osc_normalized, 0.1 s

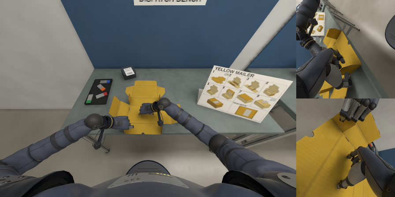R 478 17 14, 28 0 -96, 3 100 1, 58, tips 9 -4 124, 12 94 127, 6 45 63, -10 43 56, -22 42 51. L 373 146 48, 38 6 -92, 0 100 7, 17, tips 17 -24 107, 17 -70 108, 6 -43 74, -10 -40 66, -21 -39 60. Base. Head 0 52. Camera 120 0 646, 63 0 -78, 0 -100 0

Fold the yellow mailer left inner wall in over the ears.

[0.000, 0.000, 0.000, 0.000, 0.000, 0.000, 0.10, 0.000, 0.000, 0.000, 0.000, 0.000, 0.000, 0.000, 0.000, 0.000, 0.000, 0.000, 0.000, 0.000, 0.000, 0.000, 0.000, 0.000, 0.000, 0.000, 0.000, 0.000, 0.75, 0.000, 0.000, 0.000, 0.001, 0.010, 0.000, 0.000, 0.000, 0.000, 0.000, 0.000, 0.000, 0.000, 0.000, 0.000, 0.000, 0.000, 0.000, 0.000, 0.000]
